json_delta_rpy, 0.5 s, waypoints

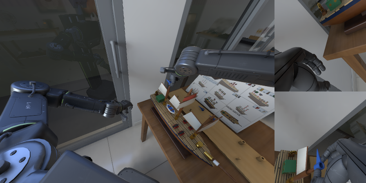R 552 -2 1002, 0 -1 -100, 99 16 0, 4, tips 15 26 90, 16 48 92, 5 38 54, -8 35 48, -18 34 44. L 453 215 783, 17 -3 -98, -97 17 -17, 21, tips 13 -23 105, 19 -57 105, 5 -56 105, -8 -34 55, -18 -32 50. Base. Camera 131 31 1316, 67 26 -69, 35 -94 0

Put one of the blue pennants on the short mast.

{"right": {"position": {"x": 1.0, "y": -0.4, "z": -3.5}, "rotation": {"roll": 0.2, "pitch": -0.3, "yaw": 2.4}, "grip": 0.00, "thumb": {"thumb_x": 0.4, "thumb_y": 4.3, "thumb_z": -1.6}, "index": {"index_x": 0.7, "index_y": -4.4, "index_z": -2.1}, "middle": {"middle_x": 0.0, "middle_y": 0.0, "middle_z": -0.1}, "ring": {"ring_x": -0.1, "ring_y": -0.7, "ring_z": 0.7}, "little": {"little_x": 0.3, "little_y": 0.0, "little_z": 0.0}}, "left": {"position": {"x": 0.1, "y": -0.1, "z": 0.0}, "thumb": {"thumb_x": -0.5, "thumb_y": -0.2, "thumb_z": -0.3}, "middle": {"middle_x": -0.5, "middle_y": 0.2, "middle_z": 0.0}, "ring": {"ring_x": 0.0, "ring_y": -0.1, "ring_z": 0.1}, "little": {"little_x": 0.2, "little_y": 0.1, "little_z": 0.0}}, "base": {"forward": 0.0, "left": 0.1, "turn_left": 0.0}}
